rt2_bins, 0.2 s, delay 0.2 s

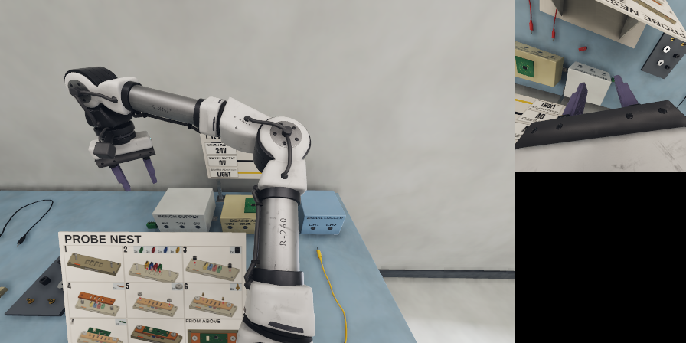R 622 310 320, 0 0 -100, -54 84 0, 50. Base. Camera 258 1 608, 82 2 -57, 2 -100 0

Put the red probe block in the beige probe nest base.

0 128 128 128 128 128 128 139 130 123 128
